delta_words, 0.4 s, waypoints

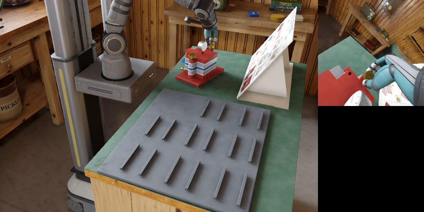R 220 534 1300, 0 100 0, 55 0 84, 22, tips 11 22 104, 19 54 105, 4 58 106. Base. Camera 657, 0 55 84, 100 1 0

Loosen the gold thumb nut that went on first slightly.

R right 2 up 1 near 2 cw 4 close 14t511529488i498484494m500487495
